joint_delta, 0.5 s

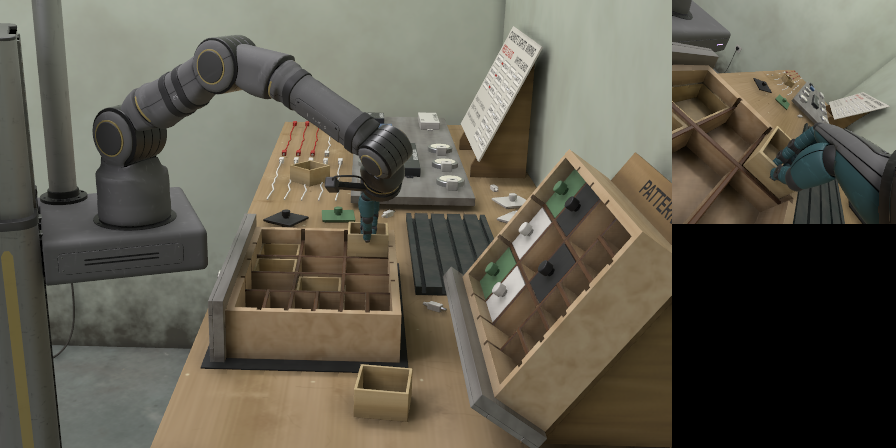R joints 49 50 -2 66 36 92 -126, 415 -269 95, -2 12 -99, 35 93 10, 0, tips 12 35 104, 18 44 105, 3 45 105. Torso joints 530. Base. Camera -85 -1601 593, 30 90 -32, 95 -31 1

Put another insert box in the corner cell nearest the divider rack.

R501506500502500494495500t506537475i497473483m501485490
